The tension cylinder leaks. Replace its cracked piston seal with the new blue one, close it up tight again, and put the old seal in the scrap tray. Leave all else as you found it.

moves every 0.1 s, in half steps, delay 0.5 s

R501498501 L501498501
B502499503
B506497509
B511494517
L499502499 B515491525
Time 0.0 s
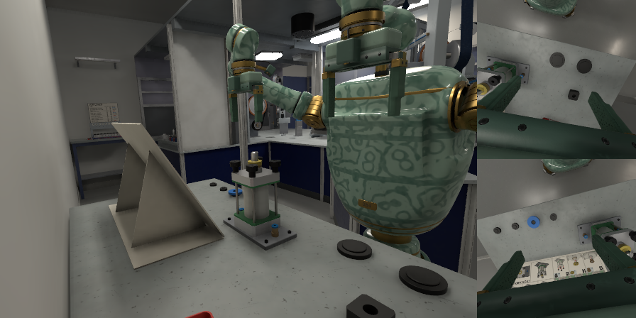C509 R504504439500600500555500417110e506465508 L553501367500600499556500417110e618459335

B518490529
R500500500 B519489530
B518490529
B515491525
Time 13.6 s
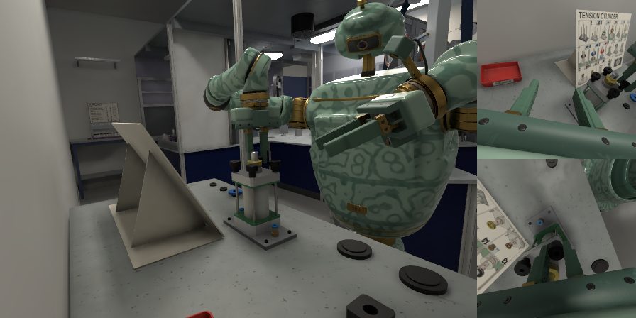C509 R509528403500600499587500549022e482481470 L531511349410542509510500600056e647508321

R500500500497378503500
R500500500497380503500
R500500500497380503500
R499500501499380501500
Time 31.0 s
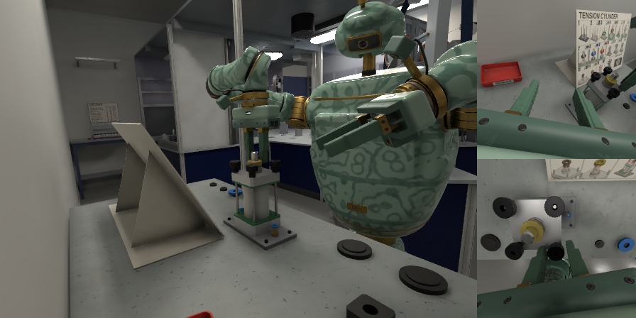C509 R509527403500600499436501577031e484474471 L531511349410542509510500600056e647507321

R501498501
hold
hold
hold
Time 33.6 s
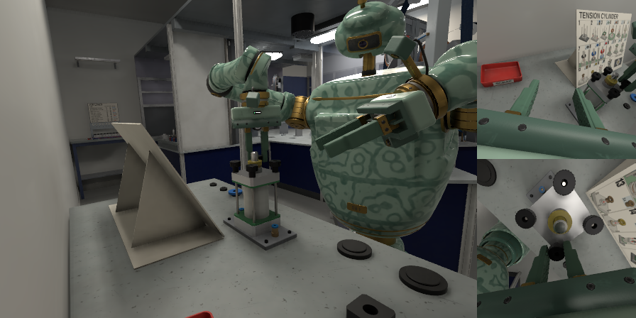C509 R509527403500600499406500466024e485471471 L531511348410542509510500600056e647507321

R499496501497380503500
R499498501499380501500
R499500501500378503500
R499498501500386503500
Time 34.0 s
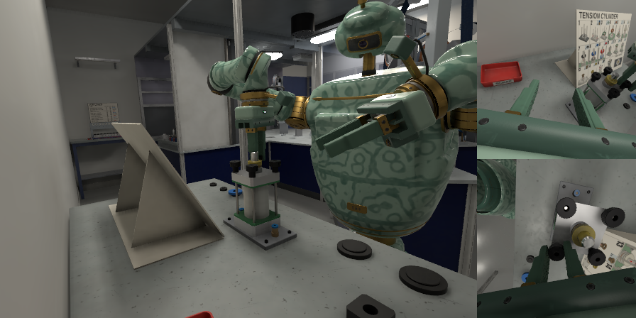C509 R509527403500600499466500406024e486469472 L531511349410542509510500600056e647507321

R499492501500428503500
R500488500500472500500
R500490500
hold
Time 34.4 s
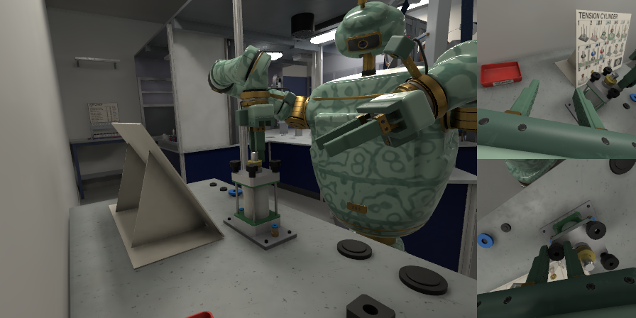C509 R509527404500600499550499413024e487468472 L531511349410542509510500600056e647507321

hold
R500480500
R501460504499502501500
R510446523499516501500
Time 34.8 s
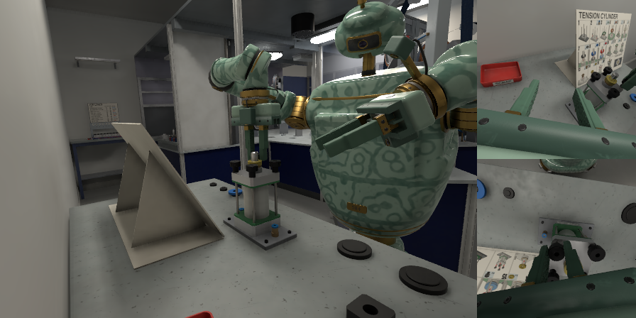C509 R509525404500600499582499442024e487466472 L531511349410542509510500600056e647507321

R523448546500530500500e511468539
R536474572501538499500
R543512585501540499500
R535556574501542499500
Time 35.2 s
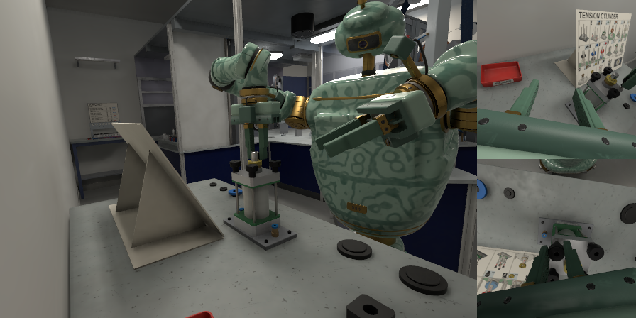C509 R509523404500600499581499442024e488465473 L531511349410542509510500600056e647507321

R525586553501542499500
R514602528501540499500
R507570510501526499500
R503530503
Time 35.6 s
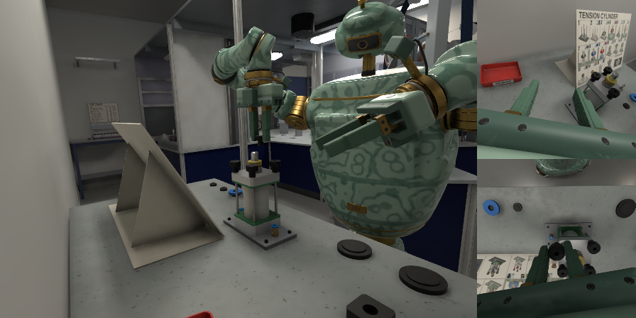C509 R513515412500600498570499428025e489461480 L531511349410542509510500600056e647508321

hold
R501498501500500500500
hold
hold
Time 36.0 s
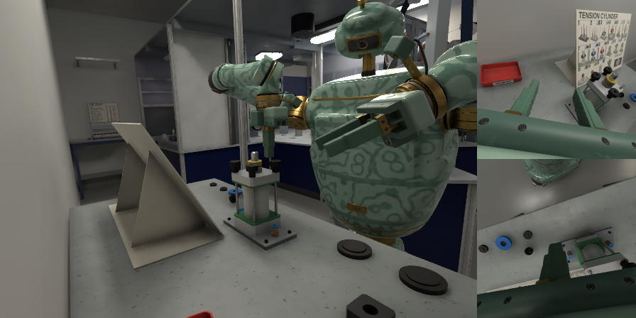C509 R519533423499600499544499410000e484470486 L531511349410542509510500600056e647508321

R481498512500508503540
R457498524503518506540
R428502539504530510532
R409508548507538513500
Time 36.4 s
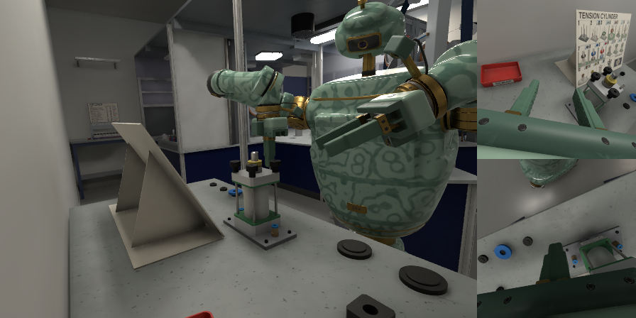C509 R519535423500600499542499409000e484471486 L531511349410542509510500600056e647508321

R397514556505544514500
R394514559504546516500
R394514559503544519500
R396514558503544519500
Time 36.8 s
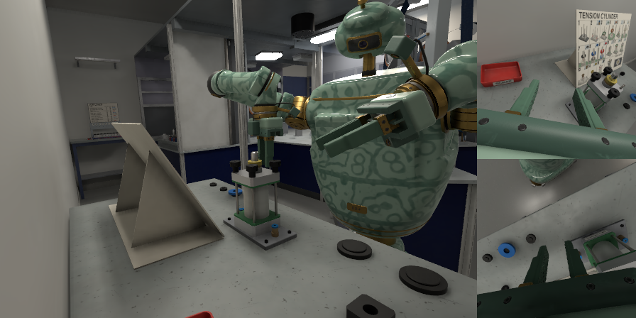C509 R515534426498600500536501407041e483471489 L531511349410542509510500600056e647508321

R394514556502544520500
R393512558502544520500
R396512558500544521500
R399516555498542521500
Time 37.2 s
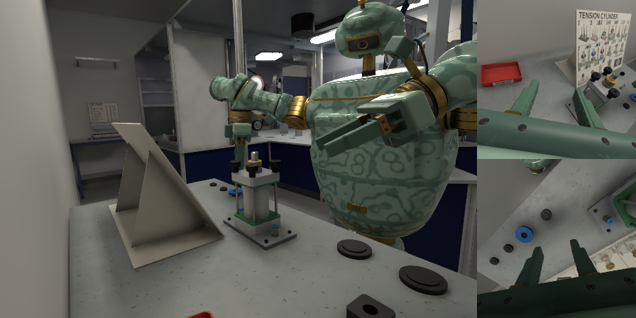C509 R495537437490599505507505400045e484474503 L531511349410542509510500600056e647508321

R407532550498538518500
R423550543498532515500
R455558525500518511500
R483552511
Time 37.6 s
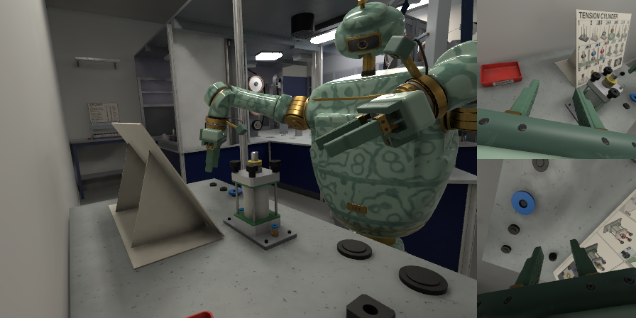C509 R470541450479597512472505404045e486479516 L531511349410542509510500600056e647508321

R496530501
R500510500
hold
hold
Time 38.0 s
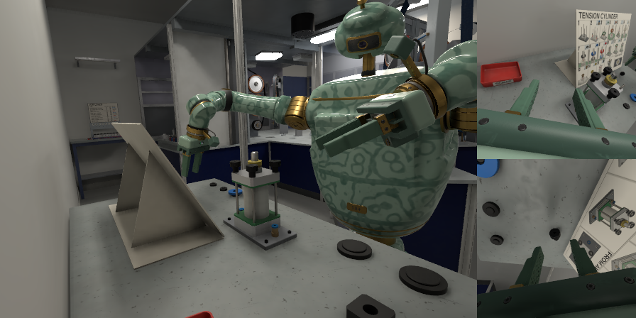C509 R454547459473595516450500414045e486484519 L531511349410542509510500600056e647508321

R503514503
R503530506
R500536508
R495530507
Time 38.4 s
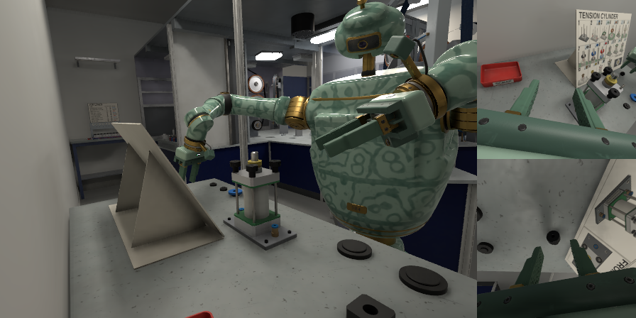C509 R452554460471594517447499415045e485487519 L531511349410542509510500600056e647508321

R495528507
R496522504
R497512503500498500500
hold
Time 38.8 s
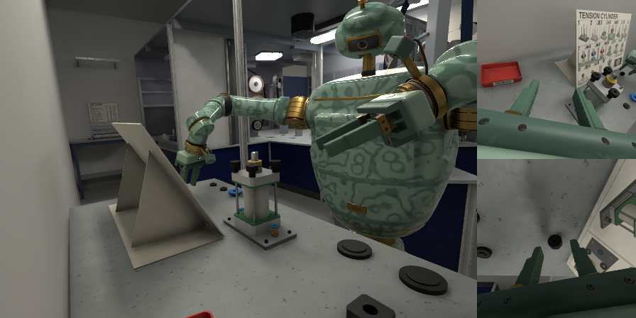C509 R452558461471594517447499415045e485488519 L531511349410542509510500600056e647508321

R501500501
hold
R501500501500500500460
R500498500500500500460
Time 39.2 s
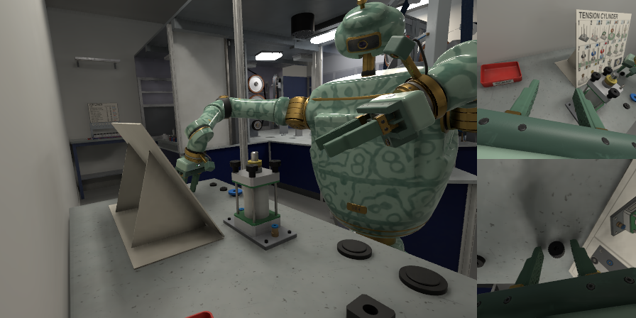C509 R451564462471594517448499415045e485490519 L531511349410542509510500600056e647508321

R500498500500500500476
hold
hold
hold
R501478501
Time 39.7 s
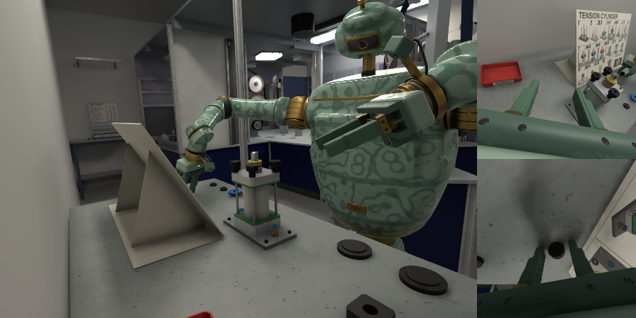C509 R451564462471594517448499415024e485491519 L531511349410542509510500600056e647508321

R504456499499500499500
R522436488496498490500
R546434477495494477500
R575454461493490463500
R597482449491488451500
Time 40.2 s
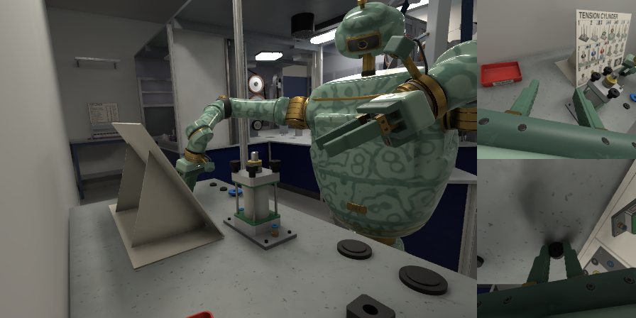C509 R451564462471594517448499415022e485491519 L531511349410542509510500600056e647508321

R607498442487488444500
R610500440485486443500
R610498440483486443500
R610496440481486444500
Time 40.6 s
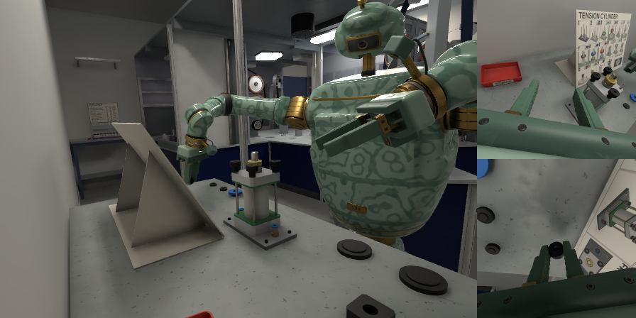C509 R460551457484598512452503412022e486486519 L531511349410542509510500600056e647508321

R610494440478488444500
R610494440477488445500
R609492441475490447500e490528474
R606494441474490448500
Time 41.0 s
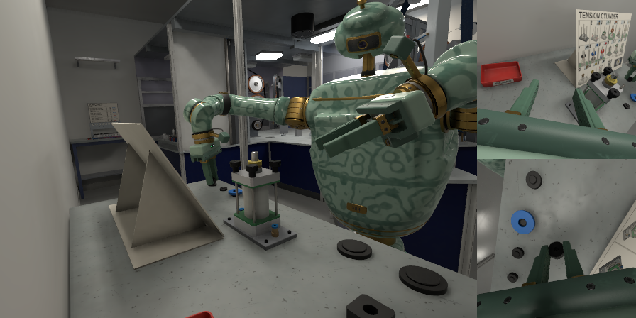C509 R481551445521598503463511408022e483488513 L531511349410542509510500600056e647508321

R597508446474492451500
R581528455478494458500
R549540474486498472500
R522542488
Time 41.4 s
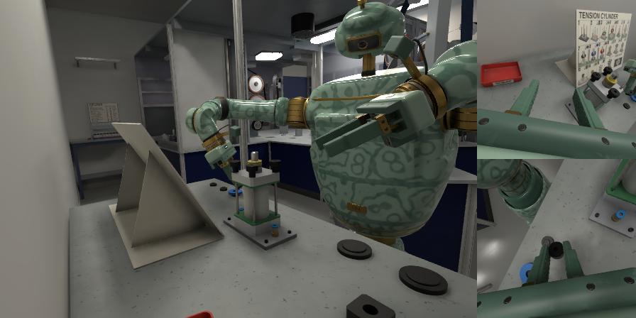C509 R501550434552585494474509404022e481492509 L531511349410542509510500600056e647508321

R506528497
hold
hold
hold
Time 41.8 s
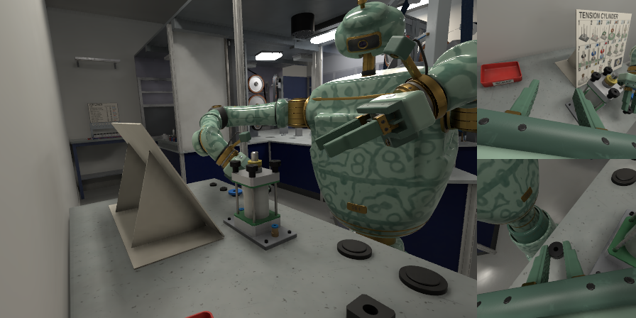C509 R519554423577562486482500402022e479503501 L531511349410542509510500600056e647508321

R500510500
R500520500
R501522501
R501516501
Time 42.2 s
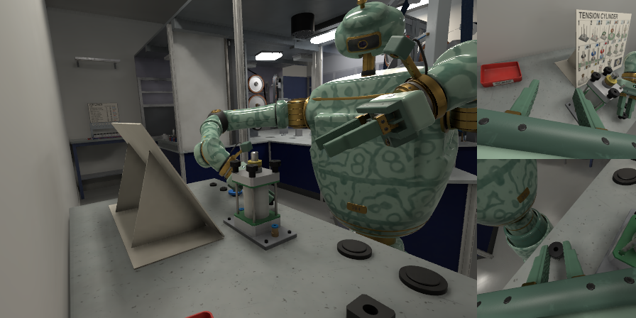C509 R520558423577562485481499402022e479505500 L531511349410542509510500600056e647508321

R500508500
R500506500
hold
hold
R500504500
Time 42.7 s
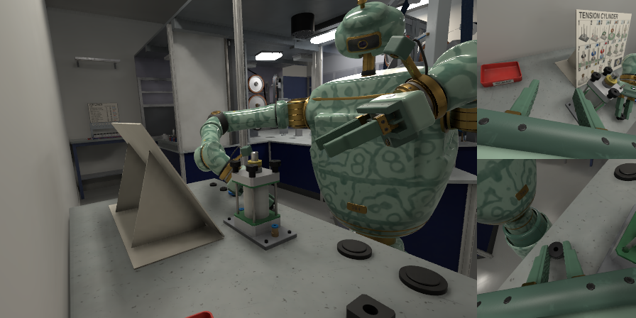C509 R520562423577561485481499402022e479506500 L531511349410542509510500600056e647508321

R500502500499500501512
hold
hold
R501498501
hold
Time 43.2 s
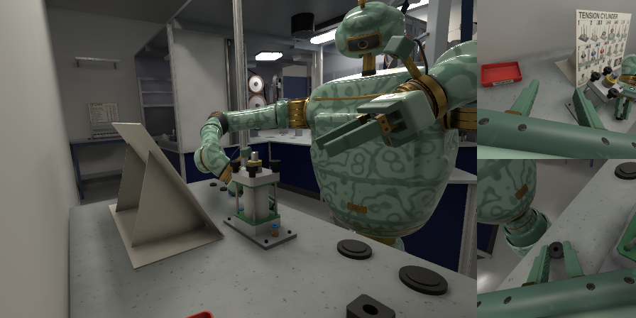C509 R520562423578561485481499402022e479506500 L531511349410542509510500600056e647508321

hold
R499496501
R491482502
R484466504500500503500e500476508
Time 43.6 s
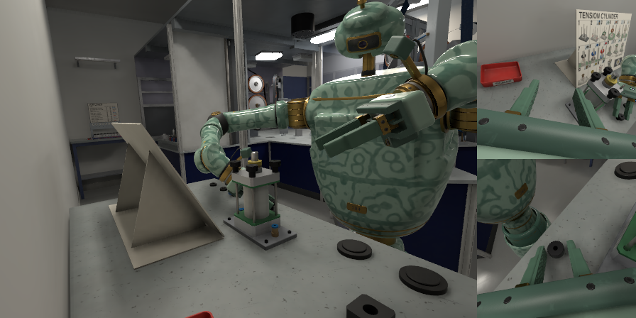C509 R520562423578561485482499402034e479507500 L531511349410542509510500600056e647508321

R479456503498498510500
R480452505496492520500
R486462505494484541500
R494474503490474560500
R500480500491470568500
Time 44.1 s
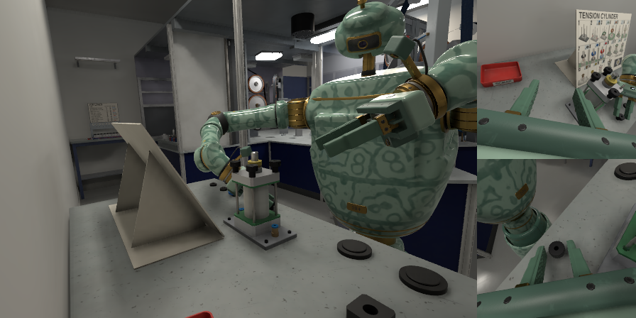C509 R519559423577561484481498402034e479504501 L531511349410542509510500600056e647508321

R500480500494466571500
R499478501498464569500
R497478503501464564500e511424447
R497480503503472551500
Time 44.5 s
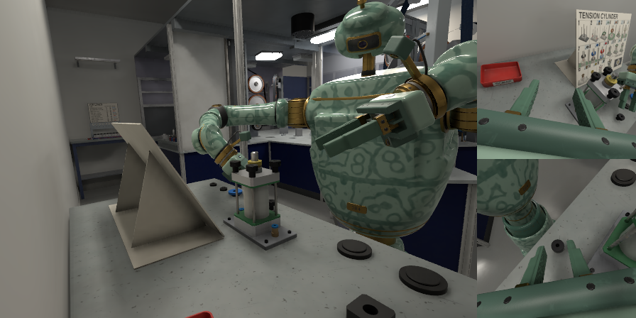C509 R515551424564576487490492401034e479495501 L531511349410542509510500600056e647508321

R499484501503480536500
R499492501502490520500
hold
R501500501
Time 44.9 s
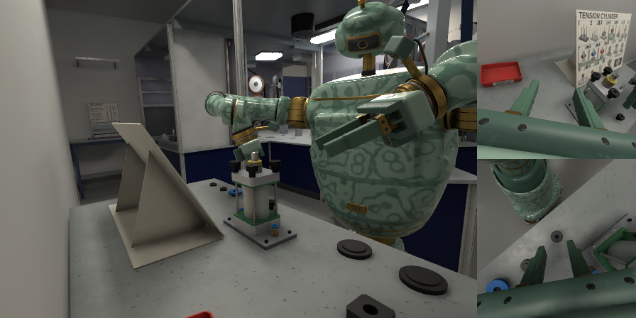C509 R515547424522598495520491402034e480481492 L531511349410542509510500600056e647507321

hold
hold
hold
hold
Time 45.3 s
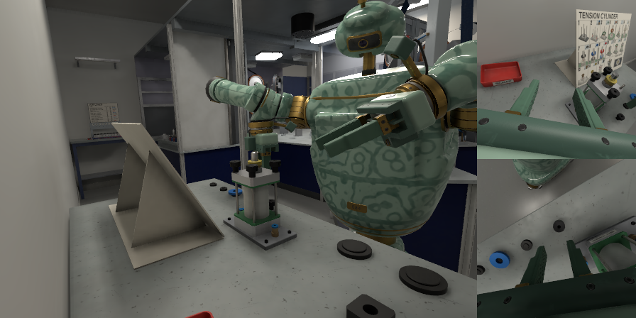C509 R514544424499600498533499405034e482475487 L531511349410542509510500600056e647507321

hold
R500500500
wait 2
R501500501
R501494501500510500500
R501482501500530500500
R500466500500558500500
R500454500501584499500
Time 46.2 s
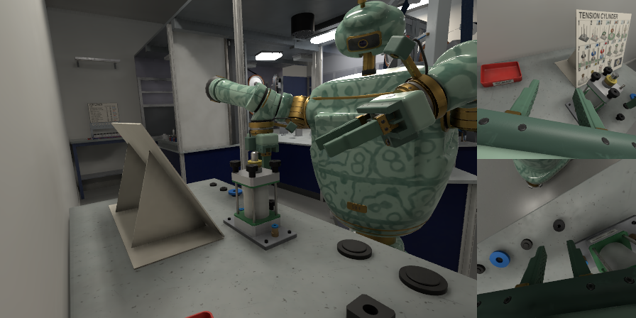C509 R514545424500600499533499405034e482475487 L531511349410542509510500600056e647507321

R501448501500602497500
R501446501499610499500
R500448500500610500500e508480506
R501448499501610499500e510476502
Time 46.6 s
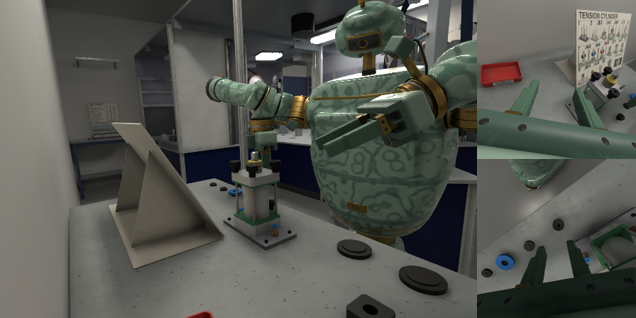C509 R514541424500600499512499401034e482474488 L531511349410542509510500600056e647507321

R500452494501608499500e508478500
R499454490499610499500
R498462486499610499497
R497468479501610499500
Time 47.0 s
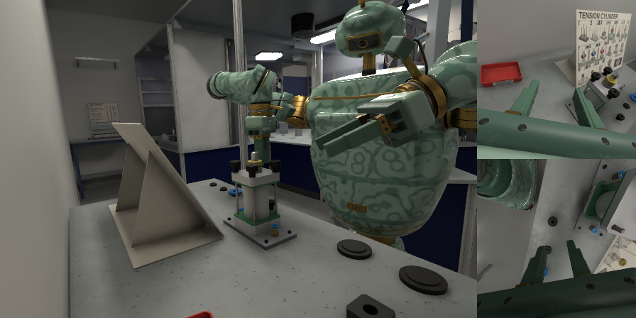C509 R514532424500600498448498415034e483472489 L531511349410542509510500600056e647507321

R494474473501610499500
R494480467501610499500
R493486463499610499500
R493492457499608499500
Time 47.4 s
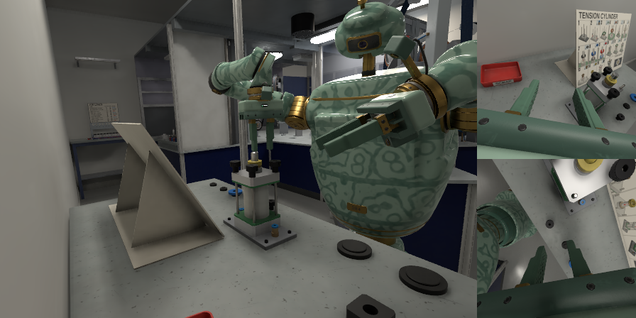C509 R514521422500600498401500487031e485467489 L531511349410542509510500600056e647508321

R491494451500610500500
R489498450501608499500e508498455
R491500449499608499500e509498457
R489500450499610499500
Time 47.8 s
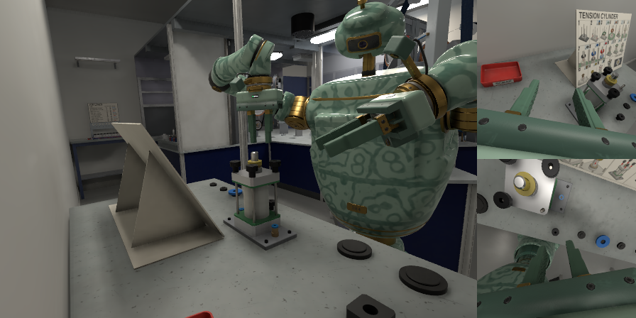C509 R512517416500600499422501562031e486466483 L531511349410542509510500600056e647508321

R489498450500610500500
R490498447501610499500
R490498447500612500500
R491500449500610500500
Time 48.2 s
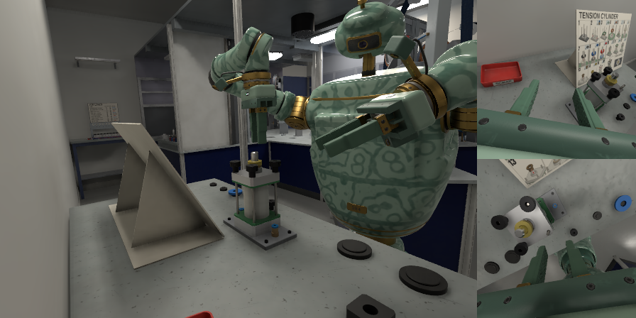C509 R510516405500600499489501599031e487466473 L531511349410542509510500600056e647507321

R491500449499610499500
R489498450499606499500
R491498457500594500500
R494498467500572500500
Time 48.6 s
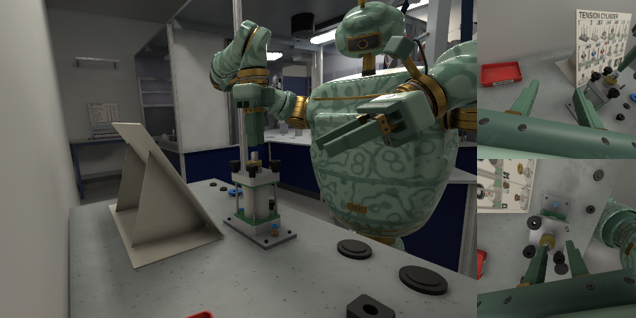C509 R507516394500600499563500577031e489467464 L531511349410542509510500600056e647507321

R498500480499544501500
hold
hold
hold
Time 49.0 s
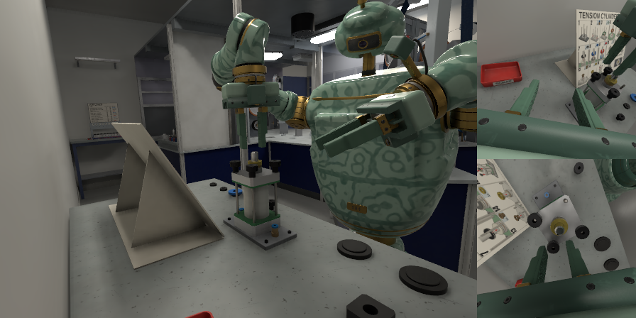C509 R505516384500600499599500513031e493469454 L531511349410542509510500600056e647507321

R500498500
R500500500
R499512501
R500528503
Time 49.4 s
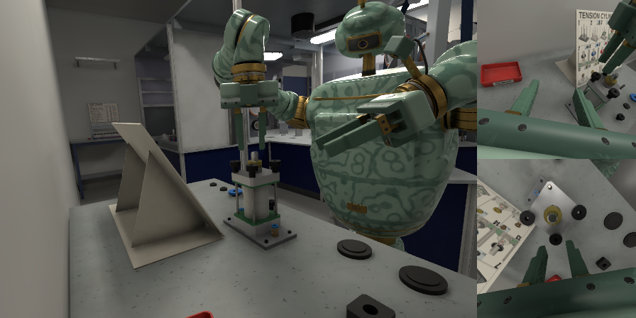C509 R505516381499600499600501493031e494470452 L531511349410542509510500600056e647507321

R500542503
R500546500
R500540500
R501528501
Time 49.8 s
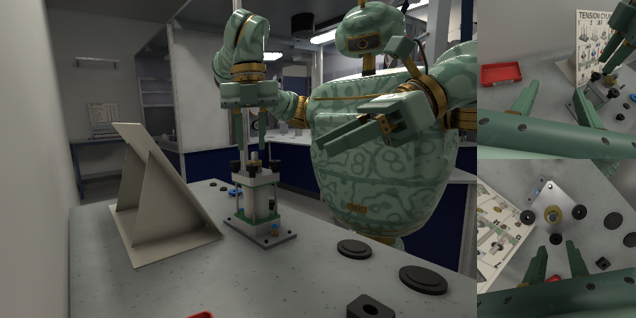C509 R504516381499600499600501494031e494470452 L531511349410542509510500600056e647507321

R500514503
R501504501499500499469
R500500500
hold
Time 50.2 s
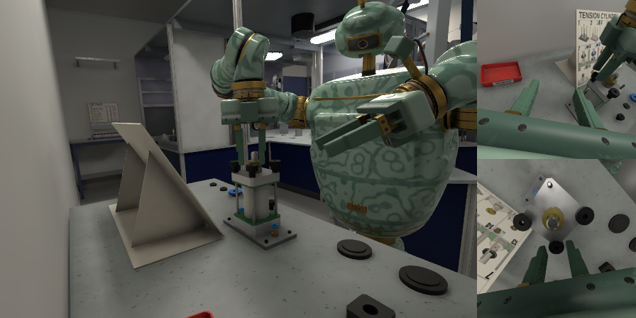C509 R504525381499600499600501494031e492474452 L531511349410542509510500600056e647507321

hold
hold
hold
R500498500500454500500
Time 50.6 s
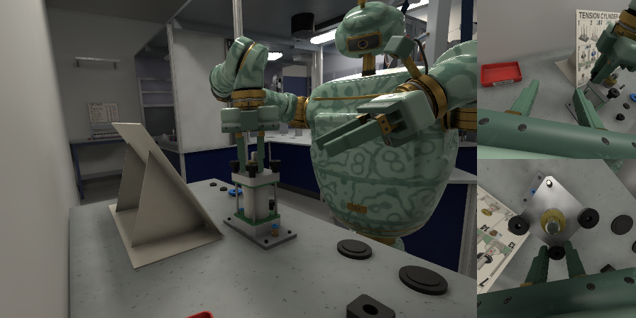C509 R504528381500600498600500494024e491477452 L531511349410542509510500600056e647507321

R500498500500404503500
R500498500500380503500
R500498500500380503500
R500498500500382503500
R500498500498382504500
R500498500497378503500
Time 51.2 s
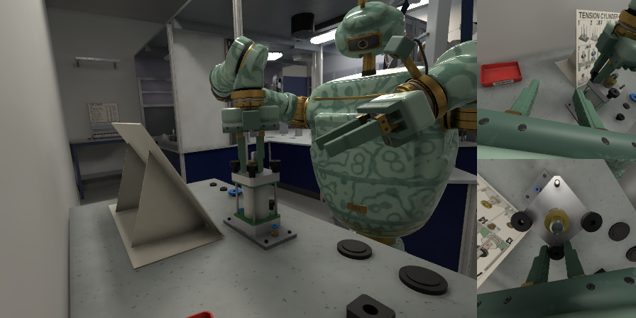C509 R504528381500600499597500526024e491476452 L531511349410542509510500600056e647507321

R500498500497378503500
R500498500497378503500
R500498500497380503500
R500498500497380503500
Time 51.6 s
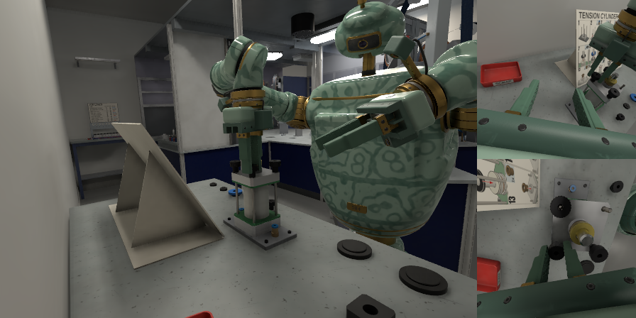C509 R504528381500600500544500590024e492473452 L531511349410542509510500600056e647507321

R500498500497380503500
R501498501499380501500
R501498501499382501500
R501498501499380501500
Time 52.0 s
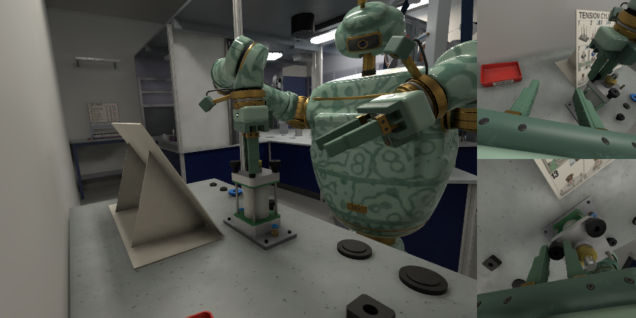C509 R504528381500600500459500591024e493472452 L531511349410542509510500600056e647507321

R501498501499380501500
R501498501499382501500
R500498500500380503500
R500498500500380503500
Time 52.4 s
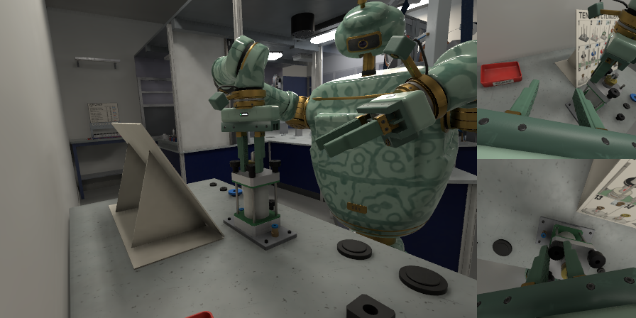C509 R504527381499600499404500528024e493470452 L531511349410542509510500600056e647507321

R500498500500380503500
R500498500497378503500
R499498501497378503500
R499500501497380503500
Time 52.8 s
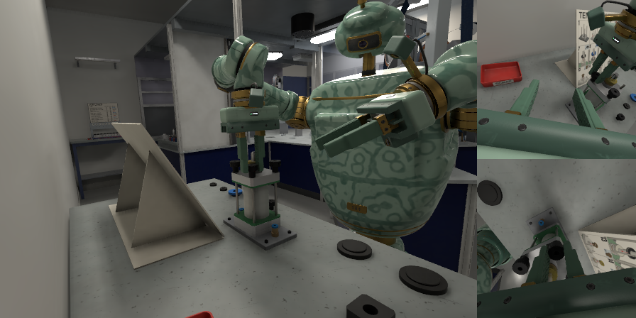C509 R504527381500600499411499455024e493469453 L531511349410542509510500600056e647507321

R500500500498382504500
R500500500498380504500
R500500500499388501500
R500500500500428500500
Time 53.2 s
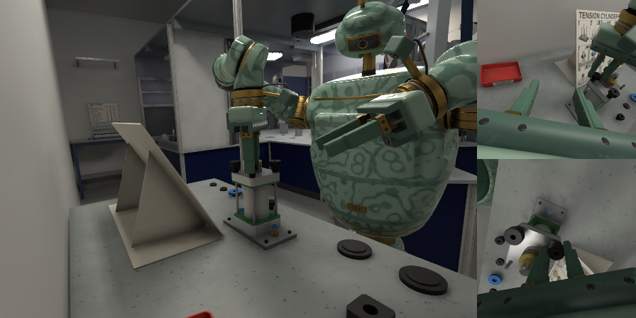C509 R504527381500600499488499401024e494468453 L531511349410542509510500600056e647507321

R500500500500470500510
R500500500500494500508
hold
R501498501
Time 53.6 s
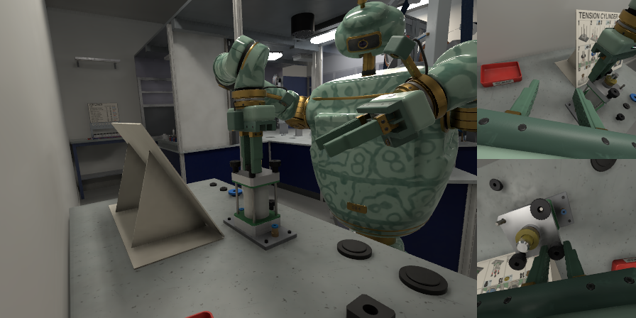C509 R504527381500600499565500424024e494468453 L531511349410542509510500600056e647507321

R501498501500508500500
R501498501500550500500
R500498500499596499500
R501498501499618499500
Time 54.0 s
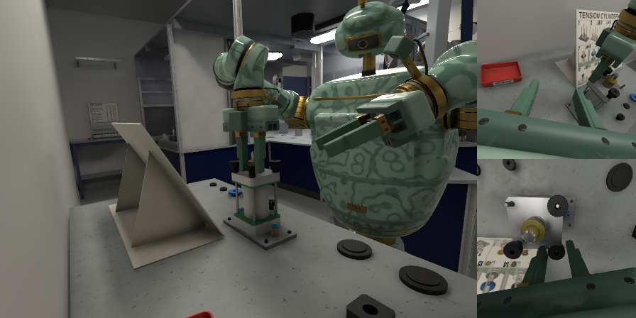C509 R504528381500600499575500434031e494468452 L531511349410542509510500600056e647507321

R501500501500624497500
R501500501501624499500
R500500500501624499500
R501498501500622500500
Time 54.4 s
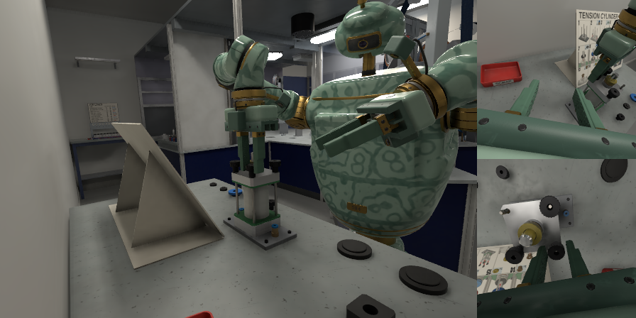C509 R504527381500600499557500418031e494468452 L531511349410542509510500600056e647507321

R501498501499624499500
R501498501499624499500
R500500500500626497500
R500500500500624497500
